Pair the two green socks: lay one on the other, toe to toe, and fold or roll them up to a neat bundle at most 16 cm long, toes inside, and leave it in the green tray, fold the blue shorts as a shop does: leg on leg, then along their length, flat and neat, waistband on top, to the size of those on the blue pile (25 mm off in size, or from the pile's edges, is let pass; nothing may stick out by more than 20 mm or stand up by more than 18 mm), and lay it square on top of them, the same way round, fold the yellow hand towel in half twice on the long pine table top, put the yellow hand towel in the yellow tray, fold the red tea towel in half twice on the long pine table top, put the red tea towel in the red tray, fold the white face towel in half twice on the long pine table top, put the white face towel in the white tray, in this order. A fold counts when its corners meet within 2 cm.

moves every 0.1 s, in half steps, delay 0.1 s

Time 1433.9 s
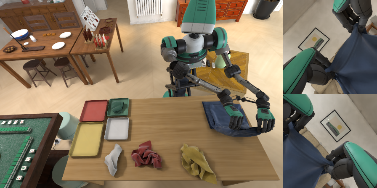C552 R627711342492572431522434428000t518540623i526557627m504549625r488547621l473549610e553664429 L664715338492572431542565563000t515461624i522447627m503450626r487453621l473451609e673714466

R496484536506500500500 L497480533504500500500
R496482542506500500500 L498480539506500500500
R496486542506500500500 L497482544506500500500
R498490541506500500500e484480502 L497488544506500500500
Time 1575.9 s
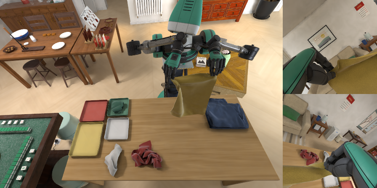C552 R533648398488597479454476415000t516544624i522548625m504552627r487547622l472549610e475635461 L591648400490576436511565576002t515462625i518445627m504445627r487453622l472451609e677662459

hold
hold
hold
hold
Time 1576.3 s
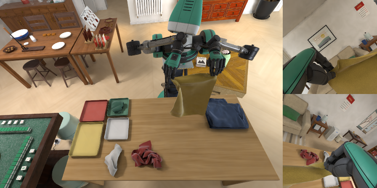C552 R533648398488597479454476415000t516544624i522548625m504552627r487547622l472549610e475635461 L591648400490576436511565576002t515462625i518445627m504445627r487453622l472451609e677662459

hold
hold
hold
hold
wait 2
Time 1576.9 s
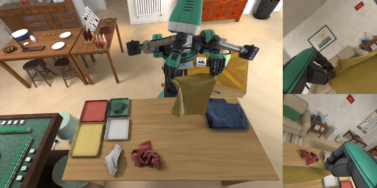C552 R533648398488597479454476415000t516544624i522548625m504552627r487547622l472549610e475635461 L591648400490576436511565576002t515462625i518445627m504445627r487453622l472451609e677662459

hold
hold
hold
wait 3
B498495500
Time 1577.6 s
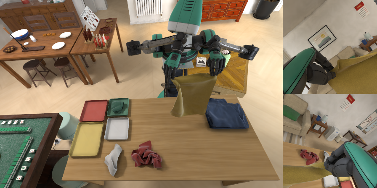C552 R533648398488597479454476415000t516544624i522548625m504552627r487547622l472549610e475635461 L591648400490576436511565576002t515462625i518445627m504445627r487453622l472451609e677662459

B495488500
B491479500
L489496506499500498500 B488471500
B485464500
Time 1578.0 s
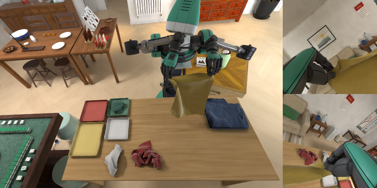C552 R528648400488597479454476415000t516544624i522548625m504552627r487547622l472549610e471635463 L586649402490576436511564576002t515462625i518445627m504445627r487453622l472451609e672662461

B483460500
B481457500
B481455500
B481455500
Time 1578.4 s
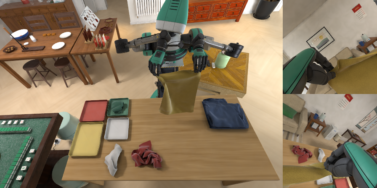C552 R510648408488597479454476415000t516544624i522548625m504552627r487547622l472549610e454635470 L568648411490576436512564576002t515462625i518445627m504445627r487453622l472451609e656662469

B482458500
B483462500
L504500499 B486467500
B489474500
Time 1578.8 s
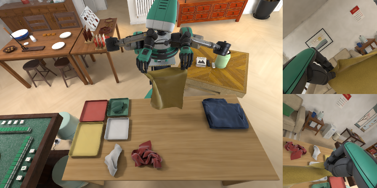C552 R492648416489597478453476415000t516544624i522548625m504552627r487547622l472549610e436635478 L550648419491576436512565575002t515462625i518445627m504445627r487453622l472451609e638662477

B493483500
B496492500
B494496500
B484493500
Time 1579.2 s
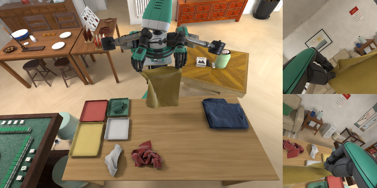C552 R485648419489597478453476415000t516544624i522548625m504552627r487547622l472549610e428635481 L544648421491576436512565576002t515462625i518445627m504445627r487453622l472451609e630662480

B471487500
B461482500
B455479500
B453479500
